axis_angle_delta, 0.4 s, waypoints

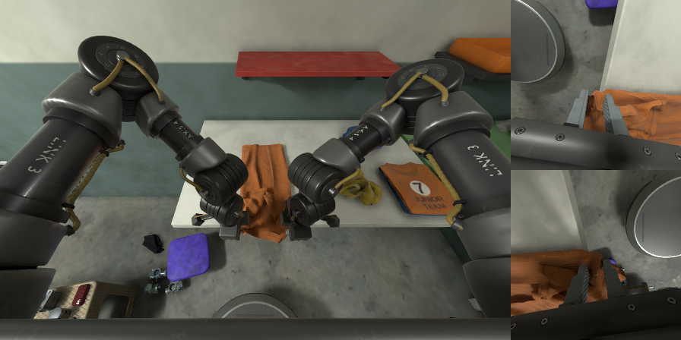R 376 -108 834, 19 8 -98, -98 -4 -19, 24. L 379 55 833, 19 -8 -98, 98 -7 20, 25. Base. Head 0 49. Camera 129 0 1391, 66 0 -75, 0 -100 0

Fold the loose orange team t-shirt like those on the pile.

right position: 1.9 -0.5 6.8; rotation: -0.14 -0.01 0.99 20.4; gripper: 2.8
left position: 1.7 1.1 7.0; rotation: 0.14 -0.01 -0.99 19.6; gripper: 2.8
base: 0.0 0.0 0.0
